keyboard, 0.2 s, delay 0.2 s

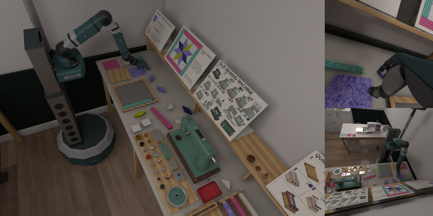R -94 1173 1487, 6 93 35, 100 -8 4, 27, tips 15 18 124, 15 76 126, 6 43 74. Base. Camera 1247, 5 75 66, 100 -7 0

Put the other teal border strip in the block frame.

> d2 r1 w40 k3 q5 j1
